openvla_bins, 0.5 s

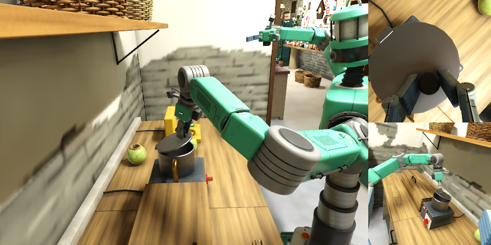R 359 -386 1073, -49 42 -76, -86 -13 49, 116. L -4 35 808, -14 74 66, 55 -49 67, 23. Base. Camera 1476, -6 -92 -38

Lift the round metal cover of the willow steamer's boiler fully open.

128 128 128 128 128 128 255 84 97 117 167 115 68 44 128 128 128
